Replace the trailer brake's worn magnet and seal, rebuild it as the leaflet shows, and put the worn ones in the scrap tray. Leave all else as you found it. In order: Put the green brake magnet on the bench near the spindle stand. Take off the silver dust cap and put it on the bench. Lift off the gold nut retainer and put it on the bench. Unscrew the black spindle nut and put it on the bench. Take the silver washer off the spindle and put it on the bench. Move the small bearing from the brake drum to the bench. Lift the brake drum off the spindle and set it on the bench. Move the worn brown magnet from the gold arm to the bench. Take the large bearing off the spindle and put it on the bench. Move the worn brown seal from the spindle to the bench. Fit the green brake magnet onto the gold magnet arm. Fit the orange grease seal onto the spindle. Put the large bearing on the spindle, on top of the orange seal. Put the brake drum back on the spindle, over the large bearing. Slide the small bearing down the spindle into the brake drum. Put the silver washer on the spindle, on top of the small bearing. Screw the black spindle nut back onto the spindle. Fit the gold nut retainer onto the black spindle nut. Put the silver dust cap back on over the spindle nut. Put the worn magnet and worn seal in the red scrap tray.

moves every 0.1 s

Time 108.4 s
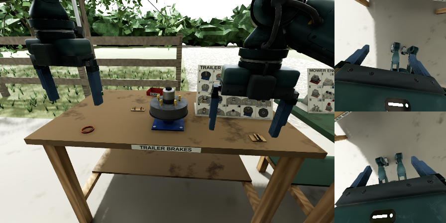C527 R540543315502600498598498480110e599521280 L447530327498600500597502478110e399490274 E513527

hold
R500498500 L500498500
R500493500e500493500 L500493500e500493500
R500487500e500486500 L500487500e500486500
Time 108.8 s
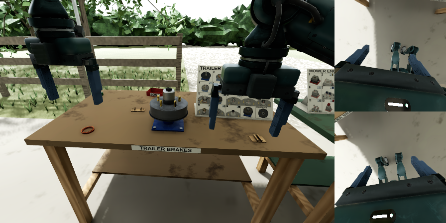C527 R540543315502600498598498480110e599521280 L447529327498600500597502478110e400491273 E513527

R500481500e500481500 L500481500e500481500
R500476500e499478500 L500476500e501479500
R500474500e499477500 L500474500e501478500
R500477500e500478500 L500478500e501478500
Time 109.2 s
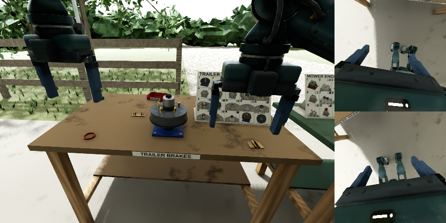C527 R541541315502600498598498480110e599521280 L447528327498600500598502478110e400491274 E513527

R500478500e500478500 L500479500e500478500
R500479500e500478500 L500479500e500478500
R500479500e500479500 L500479500e500479500
R500480500e500480500 L500480500e500480500
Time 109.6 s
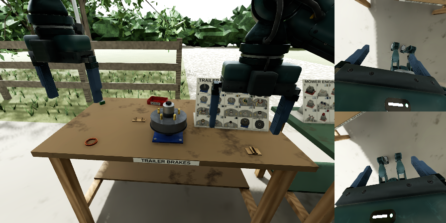C527 R541541315502600498598498480110e599521280 L447528327498600500598502478110e400491273 E513527

R500480500e500480500 L500480500e500480500
R500479500e500479500 L500479500e500480500
R500480500e500480500 L500480500e500480500
R500481500e500481500 L500481500e500480500
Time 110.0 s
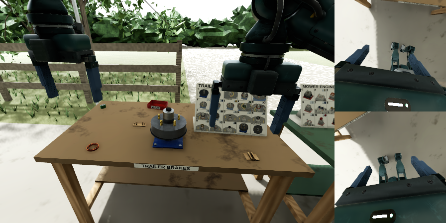C527 R540541315502600498598498480110e599521280 L447528327498600500598502478110e400491273 E513527

R500481500e500481500 L500481500e500480500
R500482500e501481500 L500482500e499481500
R500486500e502483500 L500486500e498482501
R500493500e502490500 L500493500e498489501
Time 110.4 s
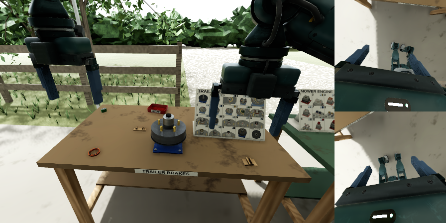C527 R540543315502600498598498480110e599521280 L448530327498600500597502478110e400491274 E513527

hold
hold
hold
hold
hold
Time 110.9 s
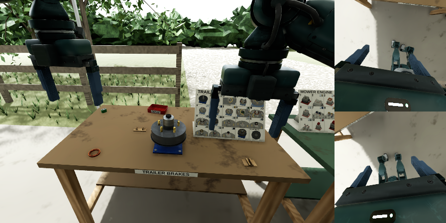C527 R540543314502600498598498480110e599521280 L447530327498600500597502478110e399490274 E513527

E493510
E476533
E459557
E451568
